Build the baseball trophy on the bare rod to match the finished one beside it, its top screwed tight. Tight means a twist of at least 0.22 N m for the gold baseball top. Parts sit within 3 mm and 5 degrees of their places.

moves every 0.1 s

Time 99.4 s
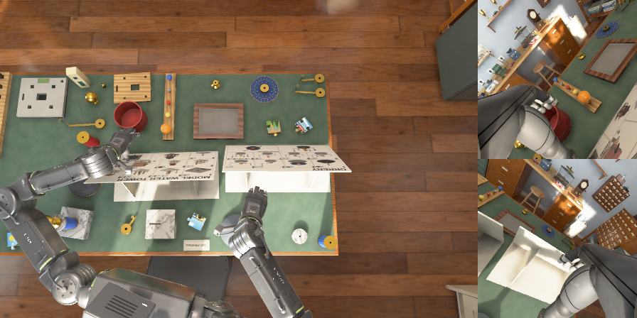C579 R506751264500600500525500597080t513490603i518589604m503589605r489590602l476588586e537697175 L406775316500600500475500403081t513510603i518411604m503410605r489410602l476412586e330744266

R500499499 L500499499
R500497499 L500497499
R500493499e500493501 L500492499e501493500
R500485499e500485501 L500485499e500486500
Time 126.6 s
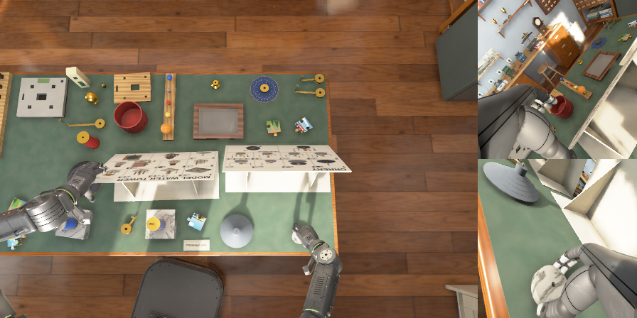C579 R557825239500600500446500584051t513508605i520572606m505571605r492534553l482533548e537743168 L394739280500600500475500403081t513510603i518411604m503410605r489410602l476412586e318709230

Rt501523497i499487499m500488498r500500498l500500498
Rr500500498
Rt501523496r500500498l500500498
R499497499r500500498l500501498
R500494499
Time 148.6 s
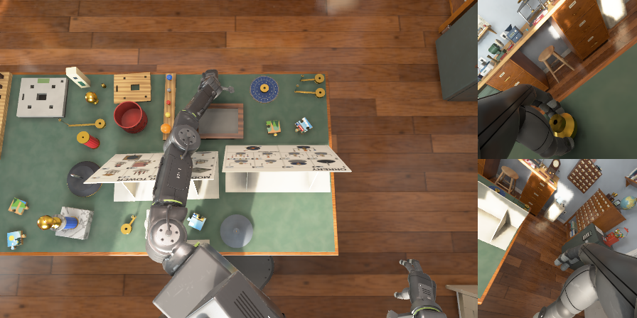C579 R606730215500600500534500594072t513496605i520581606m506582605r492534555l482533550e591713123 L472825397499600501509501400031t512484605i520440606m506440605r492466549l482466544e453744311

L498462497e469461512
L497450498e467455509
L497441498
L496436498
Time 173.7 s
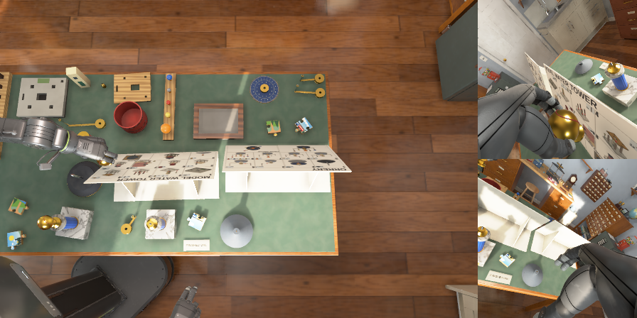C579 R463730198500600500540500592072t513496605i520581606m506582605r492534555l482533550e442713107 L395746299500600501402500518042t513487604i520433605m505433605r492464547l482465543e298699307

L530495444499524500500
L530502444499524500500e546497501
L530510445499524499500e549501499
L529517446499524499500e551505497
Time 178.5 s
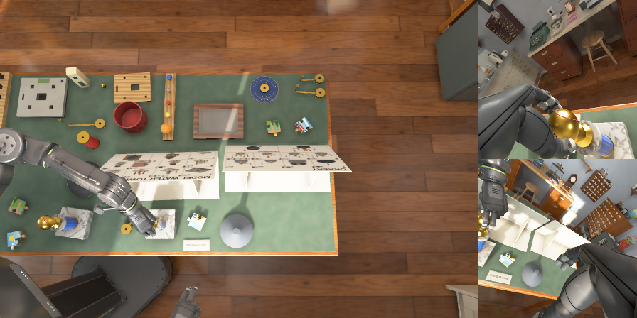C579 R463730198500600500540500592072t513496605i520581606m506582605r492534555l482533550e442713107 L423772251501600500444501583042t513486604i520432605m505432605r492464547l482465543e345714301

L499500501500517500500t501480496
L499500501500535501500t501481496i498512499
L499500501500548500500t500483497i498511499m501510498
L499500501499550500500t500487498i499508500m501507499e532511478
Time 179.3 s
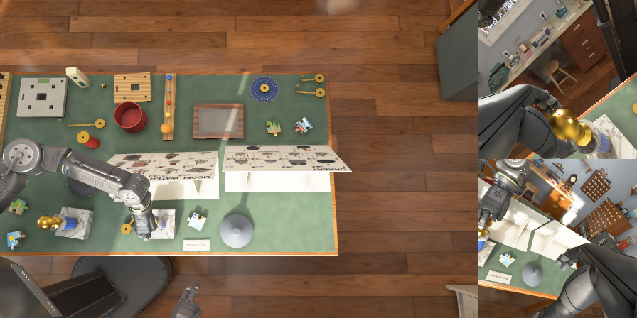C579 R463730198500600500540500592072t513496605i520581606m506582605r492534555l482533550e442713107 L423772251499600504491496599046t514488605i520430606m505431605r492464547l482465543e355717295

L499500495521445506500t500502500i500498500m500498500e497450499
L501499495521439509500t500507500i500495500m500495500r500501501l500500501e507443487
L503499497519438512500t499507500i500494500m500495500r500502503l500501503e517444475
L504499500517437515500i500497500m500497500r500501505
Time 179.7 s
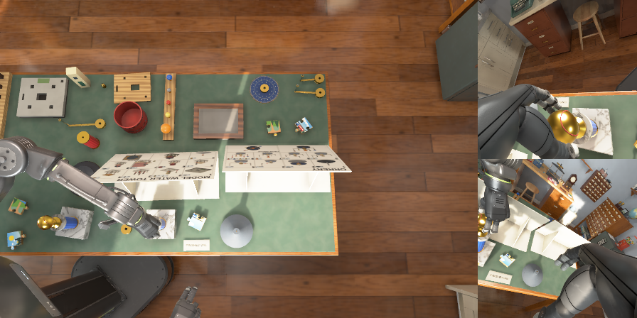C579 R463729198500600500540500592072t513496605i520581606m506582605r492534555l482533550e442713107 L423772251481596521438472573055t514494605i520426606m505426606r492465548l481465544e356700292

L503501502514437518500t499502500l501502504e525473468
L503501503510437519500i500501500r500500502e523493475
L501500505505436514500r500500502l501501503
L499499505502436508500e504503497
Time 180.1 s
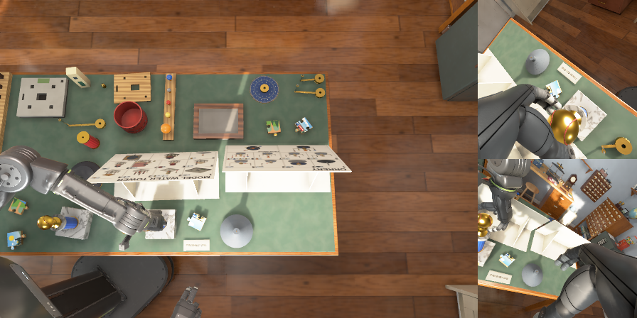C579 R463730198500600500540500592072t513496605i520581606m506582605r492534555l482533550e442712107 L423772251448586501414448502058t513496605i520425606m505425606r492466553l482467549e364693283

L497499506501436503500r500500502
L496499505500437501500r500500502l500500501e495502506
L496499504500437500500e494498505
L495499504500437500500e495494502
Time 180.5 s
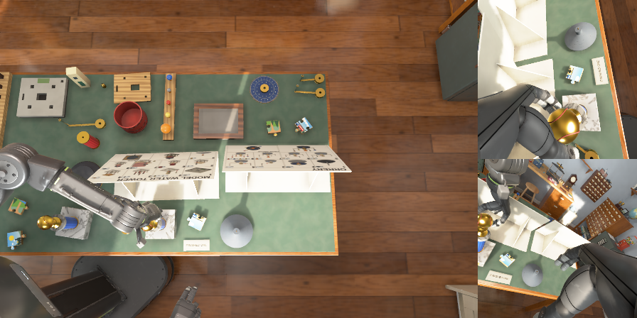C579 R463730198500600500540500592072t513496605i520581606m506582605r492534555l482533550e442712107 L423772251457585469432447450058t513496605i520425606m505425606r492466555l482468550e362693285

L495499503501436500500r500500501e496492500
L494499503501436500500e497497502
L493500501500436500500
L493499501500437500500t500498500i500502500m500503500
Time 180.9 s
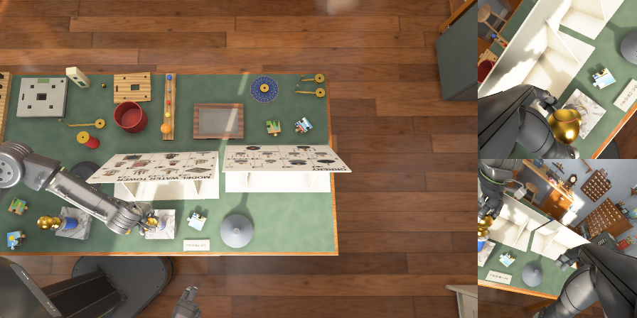C579 R463730198500600500540500592072t513496605i520581606m506582605r492534555l482533550e442712107 L422772251490585448485447416058t513496605i520425606m505425606r492466555l482468550e360691285

L493500500500437500500t500496500i500504500m500505500
L494500499501440500500t500496500m500505500e503489491
L495500499501457500500t500496500i500504500m500505500
Lt500496500i500504500m500505500
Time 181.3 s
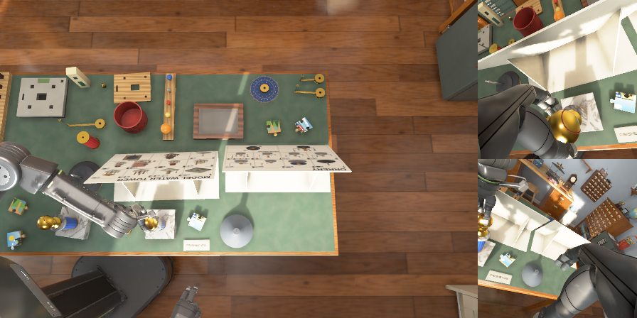C579 R463730198500600500540500592072t513496605i520581606m506582605r492534555l482533550e442713107 L422772251526585455543448426048t513492605i520430606m505432606r492466555l482468550e361688284

L498499500500492500500t500496500i500505500m500505500
Lt500501500i500505500m500506500
Li500505500m500501500
Lt500497500i500501500m500502499
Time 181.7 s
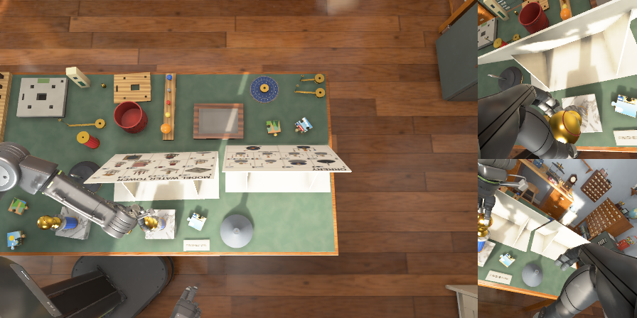C579 R463730198500600500540500592072t513496605i520581606m506582605r492534555l482533550e442713107 L422772251528585456546448428045t512492605i520434606m505435606r492466555l482468550e361687283

L500500500500513500500t501489499i499502499m500504498r500500499l500499499
L503500500500536500500t501483498i499505499m500507498r500500497l501500498
L504501501500557500500t501484498i499507499e500513507
L505501501500569500500t500484498i499509499m500509498l501500498e500515507
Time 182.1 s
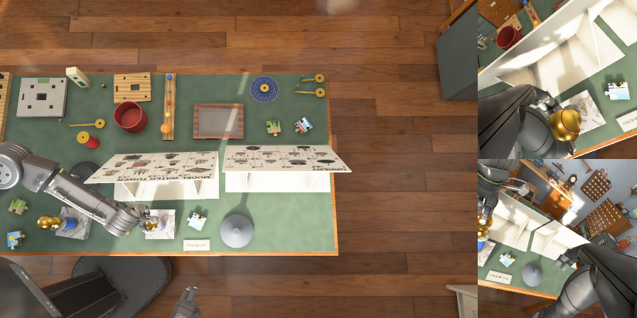C579 R463729198500600500540500592072t513496605i520581606m506582605r492534555l482533550e442713107 L422772251506585448511447416042t513489604i520434605m505435605r492466553l483467548e360690285

L505501500500573500500r500500498l500500498e502515505
L505500498500574500500r500500498l500500498e503517504
L505500496500574499500i500508499r500500498l500500498e504518503
L503500495499574499500e505517501
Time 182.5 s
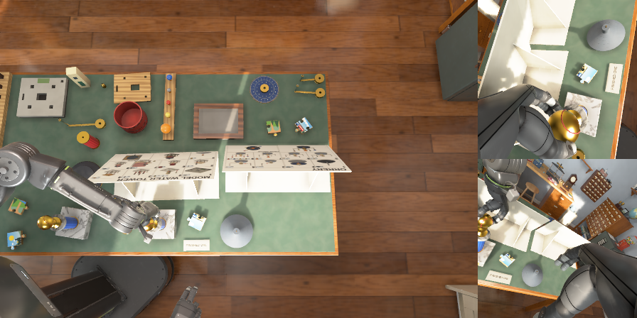C579 R463730198500600500540500592072t513496605i520581606m506582605r492534555l482533550e442713107 L423772252464585462443447437042t512489605i520435605m505435605r492466551l483467546e361695286

L502500494499574499500r500500498l500500498e506515499
L501500494500575500500
L499500493500575500500
L498501493500574500500r500499498l500499499e507516497
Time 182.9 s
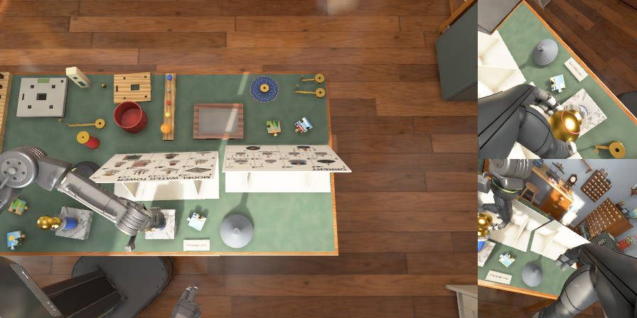C579 R463730198500600500540500592072t513496605i520581606m506582605r492534555l482533550e442713107 L424772251447585503415447503042t513489605i520435605m505435605r492466549l482467544e363700286

L496501493499574500500e506513497
L494500494499574500500
L493500495499574500500
L492500497500574500500r499499499l500499499e503505498
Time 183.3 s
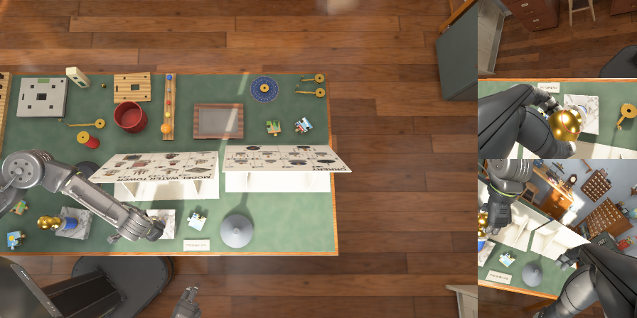C579 R463730198500600500540500592072t513496605i520581606m506582605r492534555l482533550e442712107 L424772250464585538441447561042t512489605i520435605m505435605r492465548l482466543e365704285

L491500498500574500500e502500498
L491500499500575500500e501495498
L491500501500574501500e500492498
L492500503500574501500e499488498
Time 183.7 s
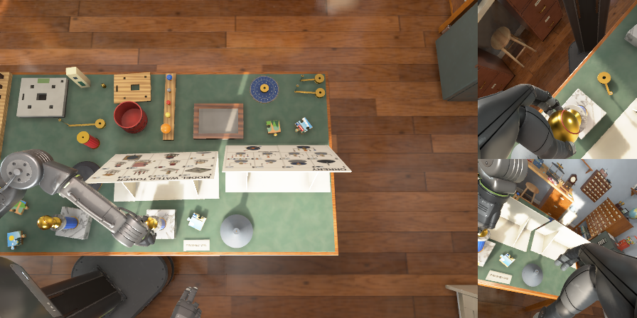C579 R463730198500600500540500592072t513496605i520581606m506582605r492534555l482533550e442712107 L423772250512585552518447583042t512489604i520435605m505435605r491465547l482465542e365703285

L492500504500574501500e497489500
L493500506500574500500e496487501
L494500507500574500500e495489502
L496501507500574500500e495487501
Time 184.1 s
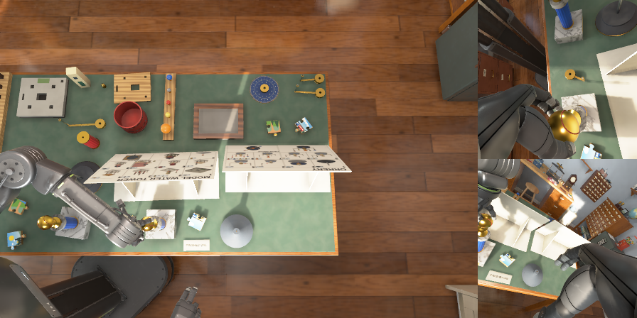C579 R463730198500600500540500592072t513496605i520581606m506582605r492534555l482533550e442712107 L422772250547585524575447539042t512489604i520435605m505435605r491465547l482465542e363699285

L497501508500574501500e495490502
L498501508501574501500e494497505
L499500507501561500500t500492499i499504499m500504499e495500505
L500500505500539500500t500499500i500499500m500499500
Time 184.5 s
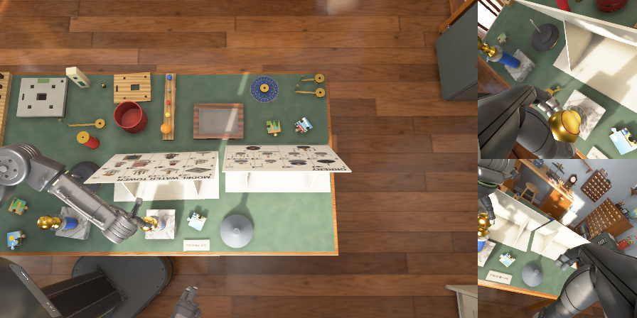C579 R463730198500600500540500592072t513496605i520581606m506582605r492534555l482533550e442712107 L422773251551585486582447479042t512490604i520435605m505436605r491465547l482465542e361696287

L499499501500505500500t500501500
L499499498500469500500i500498500m500498500
L498499495501443500500t500501500i500497500m500498500e508494490
L499499494500431500500t501502500i500497500m500497500e510494488
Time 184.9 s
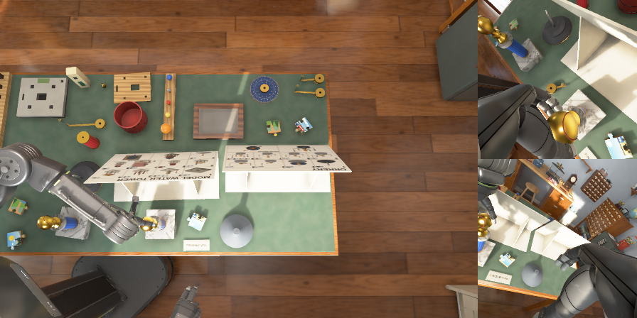C579 R463730198500600500540500592072t513496605i520581606m506582605r492534555l482533550e442713107 L422773251553585501585447503047t511492604i520432605m504432605r491465547l482465542e362696286

L500499493500427500500t501505500i500493500m500493500r500500502l500501501e510493487
L501499494500426500500t501503500m501494500r500501503l500501504e510494487
L502499495500426500500r500502506e509491486
L503499496500426500500r500501505l501501505e508490486
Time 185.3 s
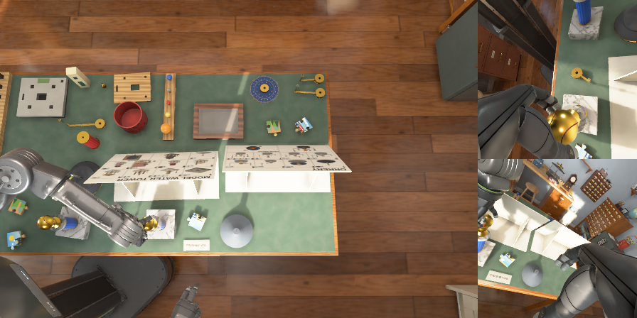C579 R463730198500600500540500592072t513496605i520581606m506582605r492534555l482533550e442713107 L423773250533585541553447566057t512495604i520426605m505426605r491466551l482466546e365693282

L503499497500426500500e506498492
L504499498500426500500r500500503l501501503
L505500499500426500500e503506499
L505500501500426499500l500500501e502504500
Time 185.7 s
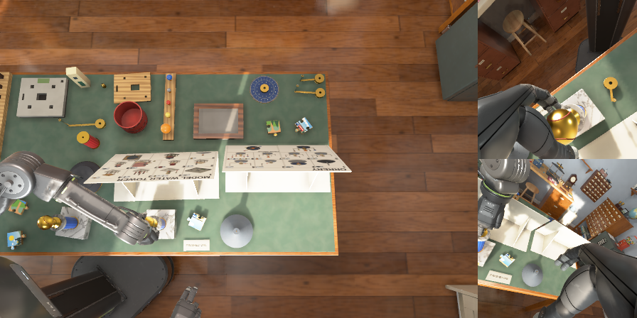C579 R463730198500600500540500592072t513496605i520581606m506582605r492534555l482533550e442712107 L423773250489585552483447583057t512496604i520426605m505426605r491466555l482468550e367692279

L504500502500426499500e500506503
L504499504500426499500e498504504
L503499504500426499500e497503505
L502499505500426499500e495504508
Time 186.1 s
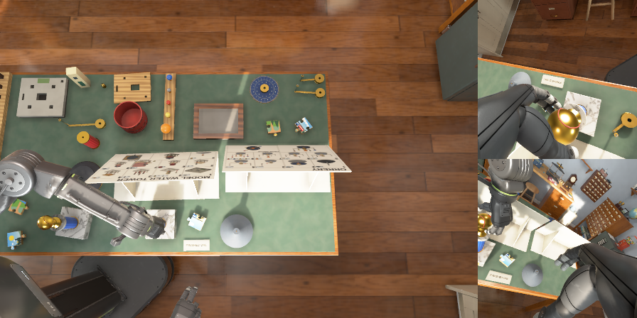C579 R463730198500600500540500592072t513496605i520581606m506582605r492534555l482533550e442713107 L423772251454585526425447540057t512496604i520426605m505426605r491466555l482467550e366694281

L501499505500426499500e494502508
L499500506500426500500e492502509
L497500506500425500500e493499507
L496500506500425500500e492500508
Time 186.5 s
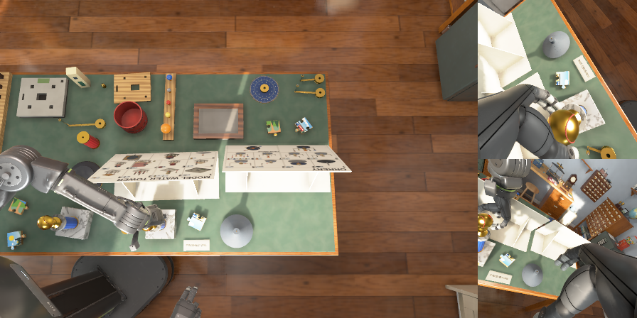C579 R463730198500600500540500592072t513496605i520581606m506582605r492534555l482533550e442713107 L423773251451585481421447468057t512496604i520426605m505426605r491466555l482467550e364694283

L495499505500426499500
L494499505500426499500
L493499503500426500500e495493502
L493499503500426500500e497495501
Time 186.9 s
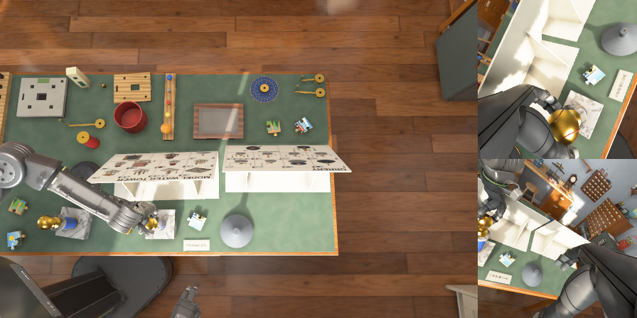C579 R463730198500600500540500592072t513496605i520581606m506582605r492534555l482533550e442713107 L423772251484585450473447419057t512496604i520426605m505426605r491466555l482467550e361692285

L493499501500426501500t500495500i500506500m500505500e499494498
L492499500500426501500e502491494
L493499499501439500500t500495500i500506500m500505500
L495499499501462500500t500495500i500505500m500505500
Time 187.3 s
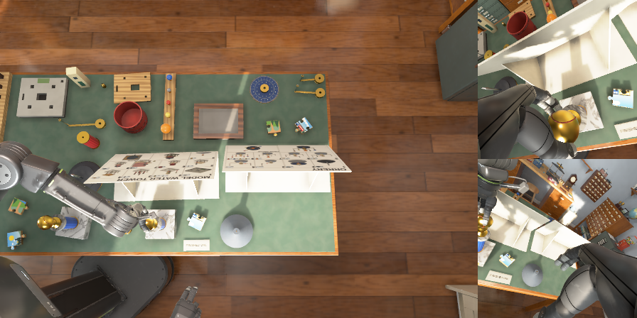C579 R463730198500600500540500592072t513496605i520581606m506582605r492534555l482533550e442713107 L422772251521585451534447422048t512491604i520432605m505431605r491466555l482467550e360689284

Li500505500m500505500
Lt501500500i500505500m500505500
Lt501497500i499501500m500501500
Lt502491499i499503499m500503499r500500499l500500499
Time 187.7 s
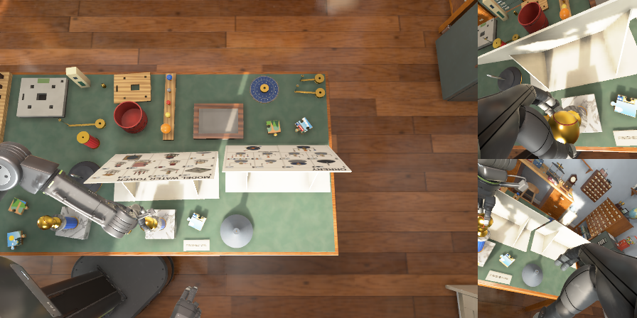C579 R463730198500600500540500592072t513496605i520581606m506582605r492534555l482533550e442713107 L422772251528585455545447428045t511491604i520434605m505434605r491466555l482467550e361688284

Lt502484498i499505499m500505498r500500497l501500498
Lt502483498i499507499m500506498
Lt502483498i499508499m500508498l501500498
Lr500500498l501500498
L499500500r500500498
Lr500500498l500500498
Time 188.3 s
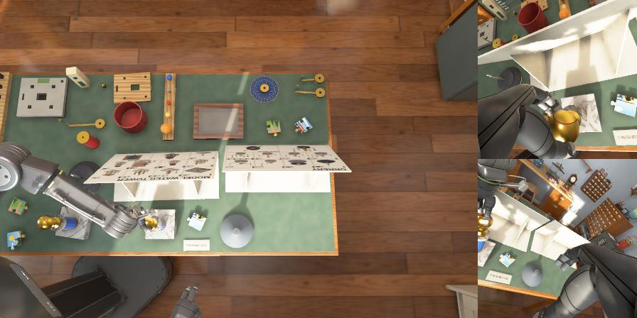C579 R463730198500600500540500592072t513496605i520581606m506582605r492534555l482533550e442713107 L422772251528585455545447428042t511489604i520435605m505434605r492466551l483467546e361688284

hold
Lr500500498l500500498
hold
L499499500500503500500
L501499500500524500500r500499498l500499499
L503499500500547500500
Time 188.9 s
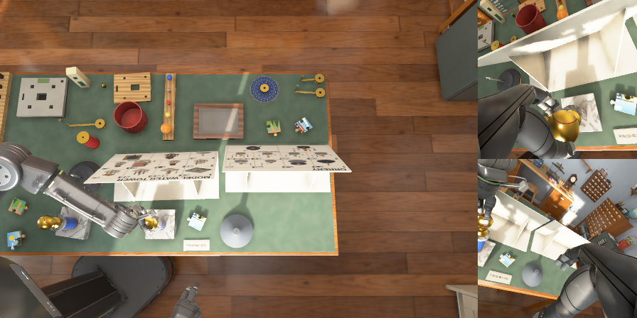C579 R463730198500600500540500592072t513496605i520581606m506582605r492534555l482533550e442713107 L422772251524585453540448425042t512489604i520434605m505434605r492466549l482467544e361689284

L505500500500564500500e500513506
L506500499500571500500e501514505
L506500498500574500500e503515503
L505500497500574499500e504517503
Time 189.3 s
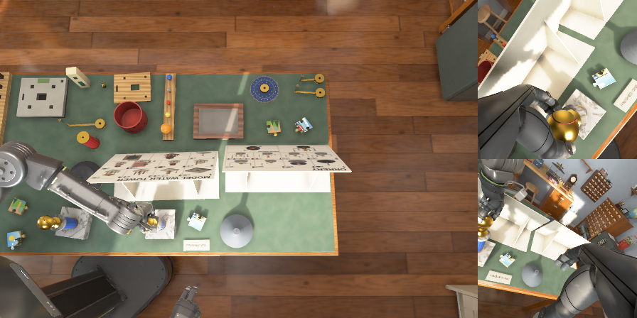C579 R463730198500600500540500592072t513496605i520581606m506582605r492534555l482533550e442713107 L423772251489585448484447416042t512489604i520434605m505434605r492466548l482466543e361693286

L504500496500574499500e504516502
L503500495499574499500e506516500
L502500494500575500500e507516498
L501500493500575500500e506516498
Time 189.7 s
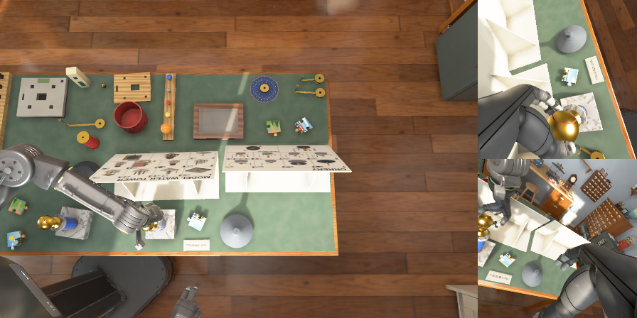C579 R463730198500600500540500592072t513496605i520581606m506582605r492534555l482533550e442712107 L423772251451585480422447467042t512489604i520434605m505434605r492466548l482466543e363698286

L499500492500574500500e507517497
L497500493499574500500e505514498
L496499493499574500500e504512498
L494499494499574500500e503512499
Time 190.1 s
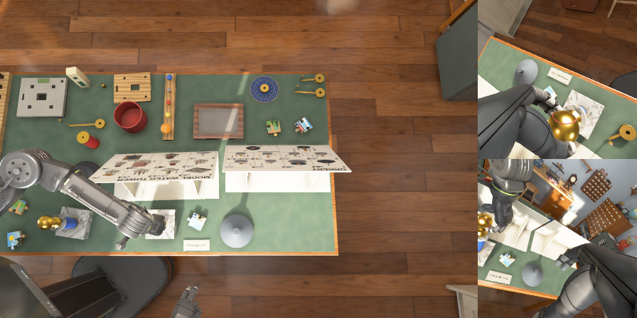C579 R463730198500600500540500592072t513496605i520581606m506582605r492534555l482533550e442712107 L424773250453585525425447539042t512489604i520435605m505434605r492466548l482466543e365703285

L493499495500574500500e503507498
L493500497500574500500e504500496
L492500498500575500500e501496498
L492500499499574500500e500492498
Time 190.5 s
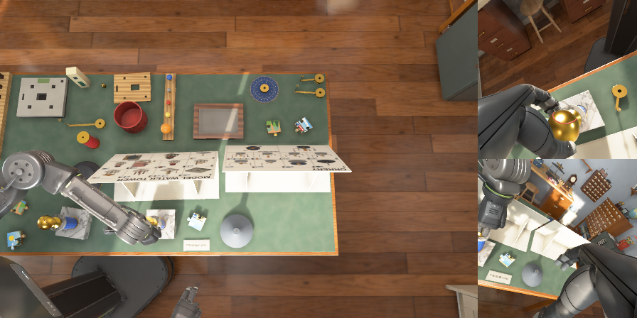C579 R463730198500600500540500592072t513496605i520581606m506582605r492534555l482533550e442712107 L423773250483585550473447580042t513489605i520434605m505435605r492466548l482466543e365704284

L492500501499574500500t499484498m500507499r500499499l500499500e499494500
L492500502500574500500e498490500
L493500504500574500500e497488500
L494500505500574500500e497488500
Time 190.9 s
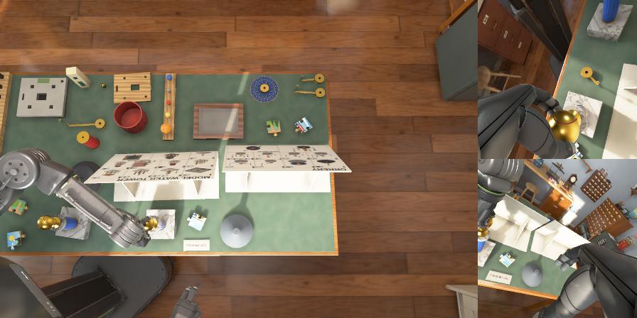C579 R463730198500600500540500592072t513496605i520581606m506582605r492534555l482533550e442712107 L422773250533585542552447567042t512489605i520435605m505435605r492465547l482465543e364700285

L496500506500574501500e496490501
L496500506500575501500e495490502
L498500506500574500500e494494504
L499500506500570500500t500488499i500506500m500505499r500499500e494500506
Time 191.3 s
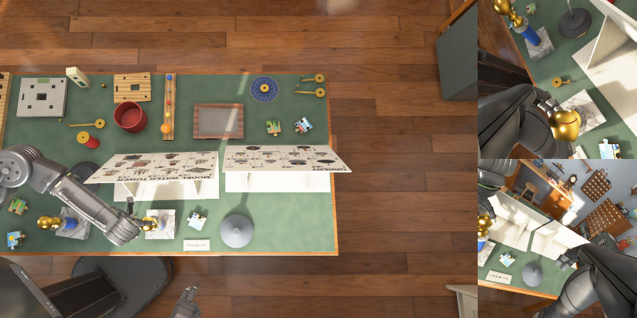C579 R463730198500600500540500592072t513496605i520581606m506582605r492534555l482533550e442712107 L422773250553585501585447504042t512489605i520434605m505435605r492465547l482465543e362696286

L500500504501550500500t500496500i500502500m500502500e496503505
L500500501501524500500t500501500i500499500m500499500r500501500e500503501
L499500498501486500500t500501500i500499500m500499500r500501500
L499500495500455500500t500502500i500498500m500498500e507497492
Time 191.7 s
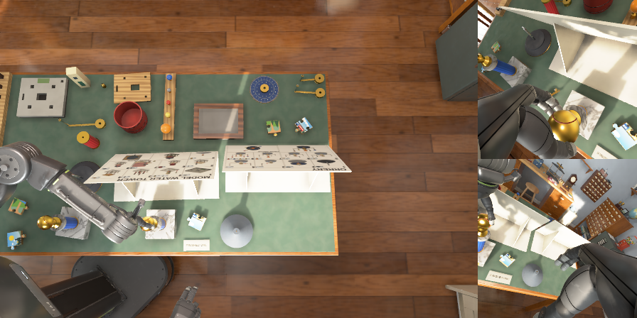C579 R463730198500600500540500592072t513496605i520581606m506582605r492534555l482533550e442713107 L422773251550585483581448473046t512491605i520433605m505433605r492465547l482465543e361697287

L499500494500435500500t500502500i500498500m500498500e509494489
L499499493500428500500t500505500i500494500m500494500r500500501l500500501e509493488
L500499494500426500500m500494500l500501503e509494488
L501499494500426500500t500503500i500496500r500501505e509493487
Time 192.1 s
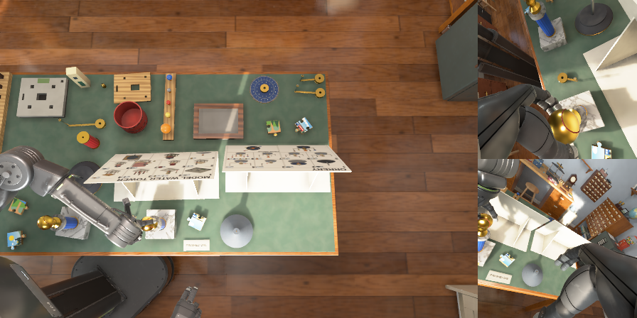C579 R463730198500600500540500592072t513496605i520581606m506582605r492534555l482533550e442713107 L422773250549585518580448530053t512494605i520429605m505429605r492465548l482465544e364695283

L503499496500426500500r500501503l501502503e509493487
L504499496500426500500l501501503
L505500497500426499500r499499503l501501502e506502494
L505499499500426499500e503508500
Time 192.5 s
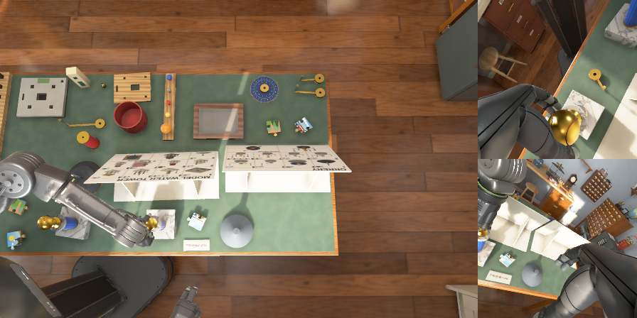C579 R463730198500600500540500592072t513496605i520581606m506582605r492534555l482533550e442712107 L423773250517585550529447580057t512496605i520426605m505426605r492466551l482467548e367693279

L504500500500426499500l500500501
L503500502500426500500r500500502l500500501
L504499503500426499500l500500501e499500501
L503499504500426499500l500500501e497503505
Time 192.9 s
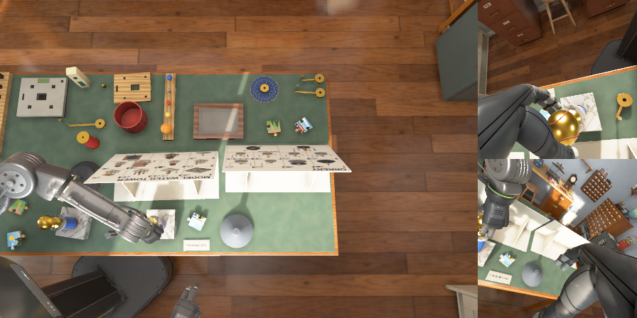C579 R463730198500600500540500592072t513496605i520581606m506582605r492534555l482533550e442713107 L423773250468585543449447568057t512496605i520426605m505426605r491466555l482468549e367694280

L502499505500426499500r500501501e496502506
L501499507500426499500e494502508
L500499507500426499500e495499506
L498500506500426499500e493501508
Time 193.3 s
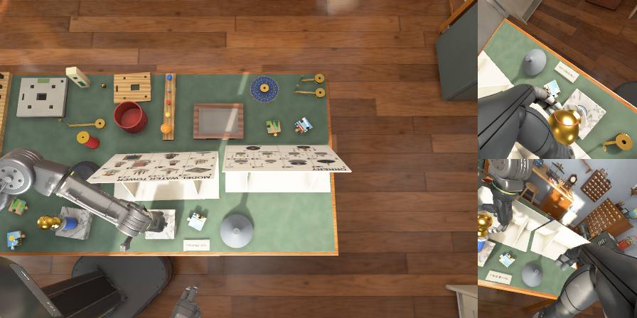C579 R463730198500600500540500592072t513496605i520581606m506582605r492534555l482533550e442713107 L423773251447585504415447505057t512496605i520426605m505426605r491466556l482468550e365694282

L497499506500426500500e493497506
L496499505500426500500e493501508
L495499504500426500500e494496505
L495500504500426499500e496492501
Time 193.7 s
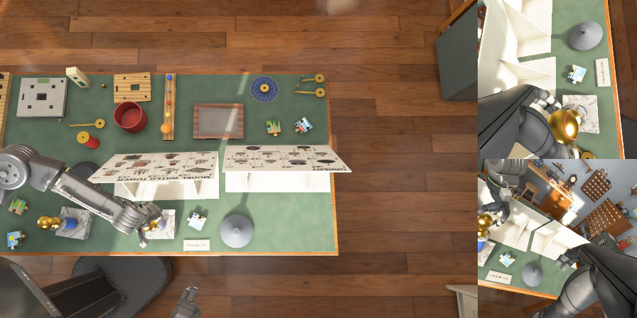C579 R463730198500600500540500592072t513496605i520581606m506582605r492534555l482533550e442713107 L423773251463585462442447438057t512496605i520426605m505426605r491466556l482468550e362693285

L493500503500426500500e497491499
L492499502500425500500t500498500i500503500m500503500e497495501
L492499500500425500500t500496500i500505500m500505500
L492499499501430500500i500505500m500505500
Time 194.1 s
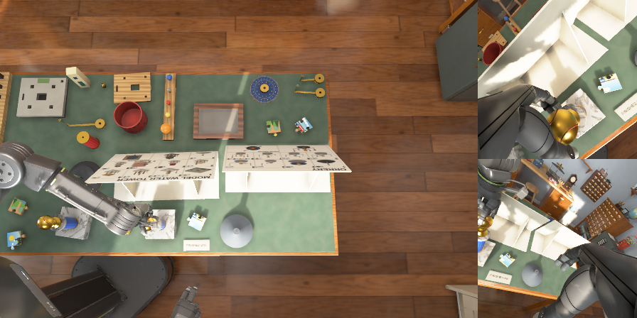C579 R463730198500600500540500592072t513496605i520581606m506582605r492534555l482533550e442712107 L423773251500585447501447415055t512495605i520428605m505427605r491466556l482468550e361690285

L494500499501450500500t500496500i500505500m500505500
Lt500496500i500505500m500505500
Lt500496500i500505500m500505500
L498499500t500496500i499500500m500500499
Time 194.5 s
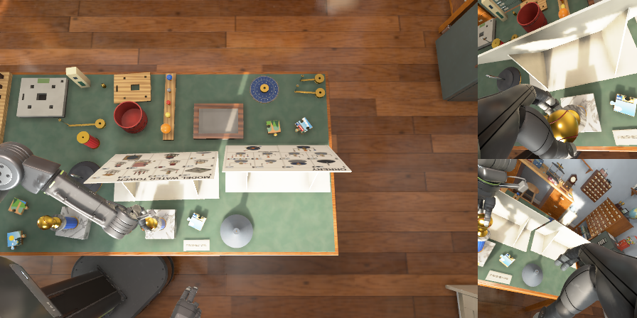C579 R463730198500600500540500592072t513496605i520581606m506582605r492534555l482533550e442712107 L422773251528585455545448428045t512491605i520433605m505433606r491466556l482468550e361689284

Lt501498500i499501500m500502500
Lt501492499i499504499m500504499r500500499l500499499
L499499500500513500500t501487498i499508499m500508498r500500497l501500498
L501499501499536500500t501485498i499509499m500508498e499507504
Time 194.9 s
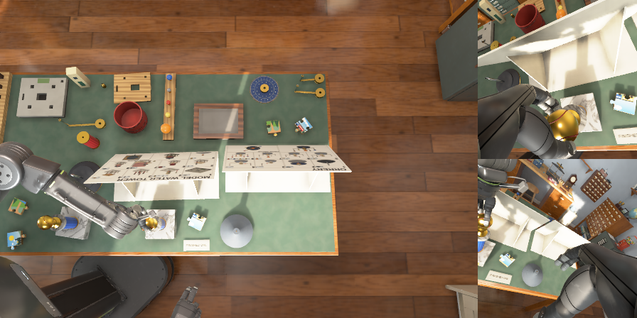C579 R463730198500600500540500592072t513496605i520581606m506582605r492534555l482533550e442712107 L422773251524585454539448424043t513489604i520433605m505433605r491466554l482467549e361689284

L503499501499557500500t500485498i499510499m500509498l501499498
L505499501500569500500r500500498l501500498
L505499499500573500500r500500498e502514504
L505499498500574499500r500500498l500500498e503515503
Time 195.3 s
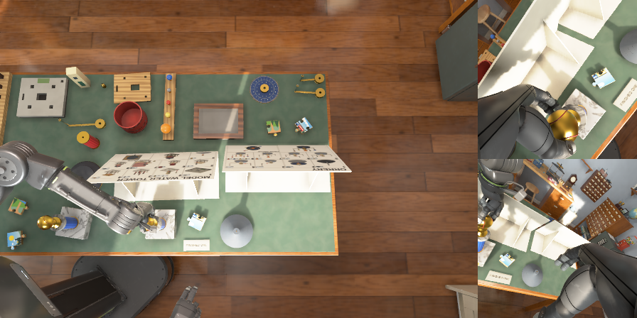C579 R463729198500600500540500592072t513496605i520581606m506582605r492534555l482533550e442713107 L423773251483585450475447419042t513489604i520434605m505434605r492467552l483467546e361693286

L504499496500574499500e504514501
L503499495500574499500i500509499r500500498l500500498e505515500
L502499494500574499500e506515499
L501499494500574500500r500499498l500499498e507517498
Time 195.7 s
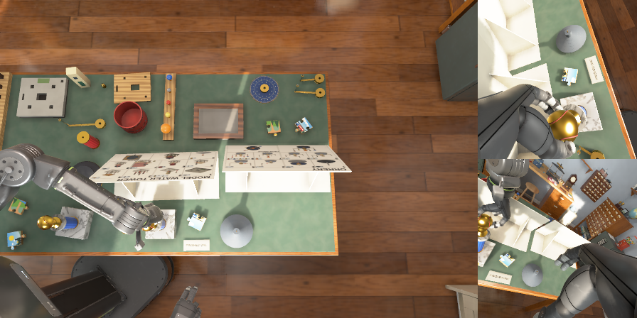C579 R463730198500600500540500592072t513496605i520581606m506582605r492534555l482533550e442713107 L423773251453585475426447459042t512489604i520434605m505434605r492467550l482467545e362698286

L500499493500574500500e507516497
L499499493500574500500e507514496
L497499493499574500500e507513496
L496499494499574500500r500499499l500499499e504512498
